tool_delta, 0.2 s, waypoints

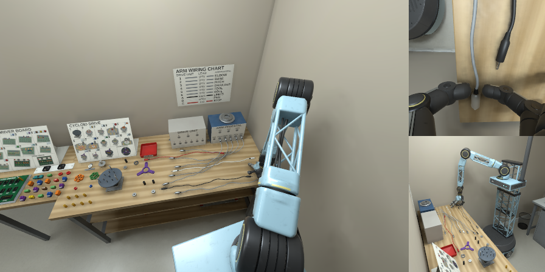R 382 1069 629, 7 99 7, -16 -5 99, 17, tips 0 -21 158, 30 125 157, 0 19 160, -30 125 157. Base. Camera 1075, 0 71 70, 100 0 0

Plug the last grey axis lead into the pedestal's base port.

R500500500500500500491t500506500i500500500m500495500r500500500 B500500500
